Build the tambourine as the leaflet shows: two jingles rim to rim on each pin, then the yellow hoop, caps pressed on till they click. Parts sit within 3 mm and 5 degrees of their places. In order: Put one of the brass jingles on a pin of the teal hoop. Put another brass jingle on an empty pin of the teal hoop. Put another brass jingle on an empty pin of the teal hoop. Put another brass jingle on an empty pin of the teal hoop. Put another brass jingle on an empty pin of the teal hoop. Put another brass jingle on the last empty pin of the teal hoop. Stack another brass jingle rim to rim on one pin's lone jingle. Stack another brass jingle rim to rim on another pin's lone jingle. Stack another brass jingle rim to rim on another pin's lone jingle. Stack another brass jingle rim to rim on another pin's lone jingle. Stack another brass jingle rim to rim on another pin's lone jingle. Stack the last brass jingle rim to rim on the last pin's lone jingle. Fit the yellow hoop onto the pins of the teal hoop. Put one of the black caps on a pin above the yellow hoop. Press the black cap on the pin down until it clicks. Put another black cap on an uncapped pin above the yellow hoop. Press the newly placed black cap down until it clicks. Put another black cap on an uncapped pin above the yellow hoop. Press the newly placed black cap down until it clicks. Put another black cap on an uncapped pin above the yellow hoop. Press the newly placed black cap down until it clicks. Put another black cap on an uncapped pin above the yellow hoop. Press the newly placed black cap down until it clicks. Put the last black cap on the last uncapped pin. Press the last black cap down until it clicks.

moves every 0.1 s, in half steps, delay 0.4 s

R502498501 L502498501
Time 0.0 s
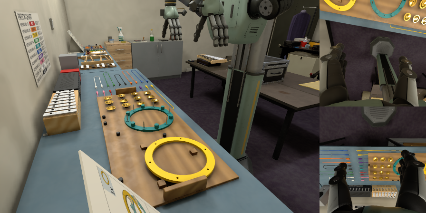C526 R516523521500600500544500410126t500425645i523574647m500574647r477574647e499445592 L548520437500600500456500590126t500576645i523426647m500426647r477426647e619421418

hold
L503498499500498500500
L504494493499496502500
L506492487500492504500
L507490481500488504500
L509488475500486504500e520500499
L510486470501484506500e526498500
L512484467501482506500e533502497
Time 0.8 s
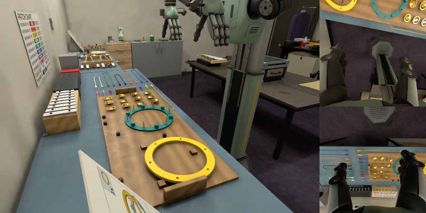C526 R516523521500600500544500410126t500425645i523574647m500574647r477574647e499445592 L549519435499600500454500589126t500576645i523426647m500426647r477426647e620422418

L515482462502478508500e537506495
L519482460502474508500e542508494
L521482456503472509500e545510493
L522484455505472510500e548516493
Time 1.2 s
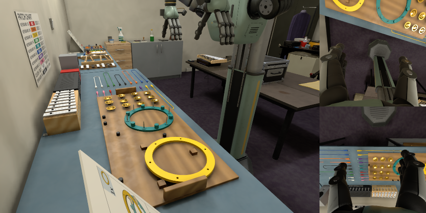C526 R516523521500600500544500410126t500425645i523574647m500574647r477574647e499445592 L550517429496600500445497583126t500576645i523426647m500426647r477426647e625422417

L525484454506470509500e550520492
L529488455508468510500e551522490
L531490456510466511500e556526491
R502500504 L532494458511468512500e554532490
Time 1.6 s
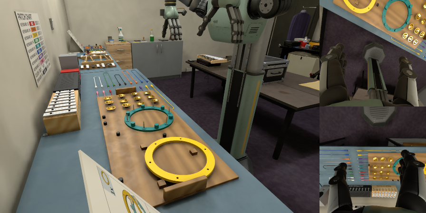C526 R516523521500600500544500410126t500425645i523574647m500574647r477574647e499445592 L554513420489599502430491571126t500576645i523426647m500426647r477426647e636424415

L529500462514468511500e553540489
L530504465517466511500e551546488
L528510471518466509500e547550485
L525514476520468510500e544554483
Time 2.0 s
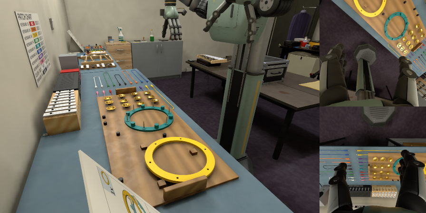C526 R516523521500600500544500410126t500425645i523574647m500574647r477574647e499445592 L559511410480598505416480551126t500576645i523426647m500426647r477426647e649429413

L519520481522470510500
L513524487525472509500
L508530495525474509500
L500532504526478507500e516572479
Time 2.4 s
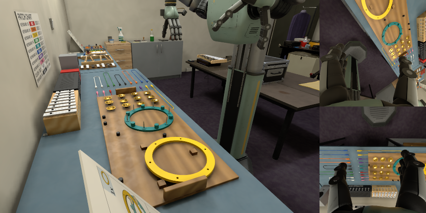C526 R516523521500600500544500410126t500425645i523574647m500574647r477574647e499445592 L565513402470595512409468525126t500576645i523426647m500426647r477426647e661440410

L491534511527480506500e505576474
L484536518527482503500e496574473
L477534525528486501500e486572474
L469534533528490501500e475572472
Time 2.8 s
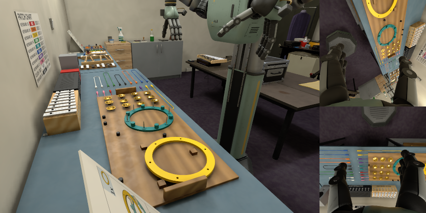C526 R516523521500600500544500410126t500425645i523574647m500574647r477574647e499445592 L567519399459589522409459499126t500576645i523426647m500426647r477426647e669454407

R501498503 L463532538524494499500e466568471
L459528545524496496500e456558472
L458528551523498494500
L452518552519500493500
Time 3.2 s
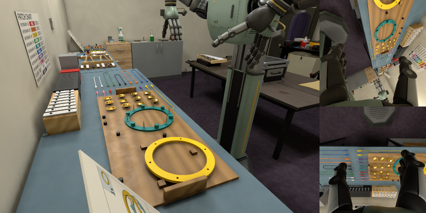C526 R516523521500600500544500410126t500425645i523574647m500574647r477574647e499445592 L563527403454581536411459479126t500576645i523426647m500426647r477426647e669470402

L453518555515502491500e435540475
L454514556514504490500e433524478
L456510557510506488500e429506481
L460508555504506486500e425500483
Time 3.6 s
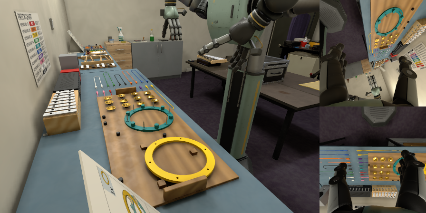C526 R516523521500600500544500410126t500425645i523574647m500574647r477574647e499445592 L553533413456575548411467470126t500576645i523426647m500426647r477426647e661482396

L462504552501506484500e422492485
L467504548498506484500e426484490
L471502541495506485500e428476497
L478500534492504483500e431468496
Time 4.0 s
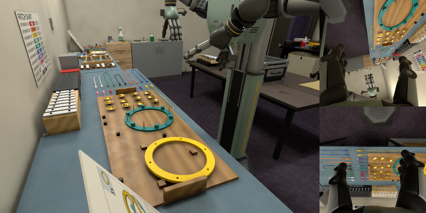C526 R516523521500600500544500410126t500425645i523574647m500574647r477574647e499445592 L543536425464574556407477470126t500576645i523426647m500426647r477426647e646488391

L481500526488502482500e433462500
L483500520484502485500e437456505
L485498512484500485500e444450509
L490494505481498485500e449446512
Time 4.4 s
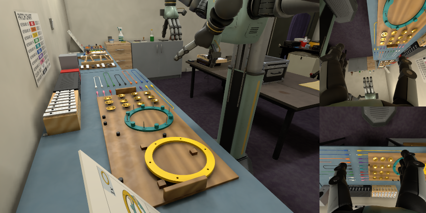C526 R516523521500600500544500410126t500425645i523574647m500574647r477574647e499445592 L536537434476579556404488475126t500576645i523426647m500426647r477426647e631485389

L492492497480498487500e453446515
L495490492480496487500e458446518
L497488486479494489500e464444519
L497486482478492490500e469446523
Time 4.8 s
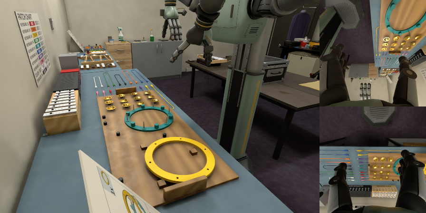C526 R516523521500600500544500410126t500425645i523574647m500574647r477574647e499445592 L533538437486587547403498476126t500576645i523426647m500426647r477426647e618475390

L498484477478492490500e473446523
L502484475479492491500e475450524
L502480475480492494500e480452523
L503482473480490494500e483456522
